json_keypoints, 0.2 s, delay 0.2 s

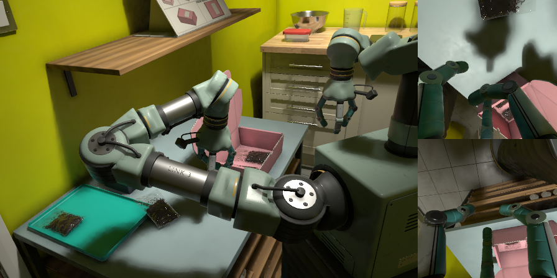R 384 -139 944, 0 1 -100, 1 100 1, 47, tips 0 -32 146, 27 16 146, -27 16 146. L 350 277 918, 14 12 -98, 76 62 18, 58, tips 0 -21 112, 38 -22 147, -40 -23 148. Base. Camera -357 476 1413, 85 -24 -48, -32 -94 -8
{"right": {"points": [383.9, -140.0, 1063.7, 383.7, -172.7, 943.5, 384.2, -105.8, 943.9], "thumb": [0.0, -31.7, 146.2], "index": [26.7, 15.6, 146.1], "middle": [-27.5, 15.8, 146.4]}, "left": {"points": [332.5, 263.0, 1036.0, 379.3, 301.1, 925.2, 320.3, 252.5, 910.9], "thumb": [0.0, -21.2, 111.5], "index": [37.8, -21.6, 146.9], "middle": [-39.6, -23.2, 147.6]}, "base": [0.0, 0.0, 0.000]}

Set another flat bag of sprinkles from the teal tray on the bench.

{"right": {"points": [384.0, -139.5, 1063.5, 383.8, -172.2, 943.4, 384.3, -105.6, 943.7], "thumb": [0.0, -32.2, 145.8], "index": [26.7, 15.6, 145.9], "middle": [-27.6, 15.7, 146.3]}, "left": {"points": [332.3, 333.0, 1020.6, 376.1, 361.5, 905.9, 312.2, 319.6, 896.9], "thumb": [0.0, -21.2, 113.8], "index": [37.4, -21.4, 146.8], "middle": [-39.8, -22.7, 147.5]}, "base": [0.0, 0.1, 0.000]}
